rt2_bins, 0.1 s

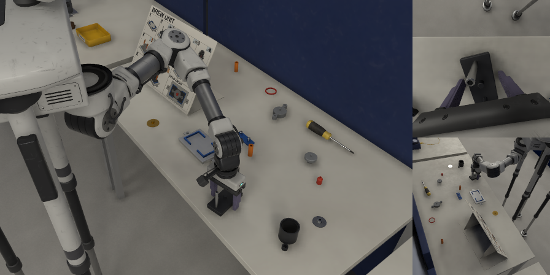R 567 -100 14, 0 0 -100, -50 87 0, 74. Base. Camera 244 -856 988, 25 71 -66, 94 -33 0

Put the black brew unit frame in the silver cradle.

0 128 128 128 128 128 128 176 128 128 128
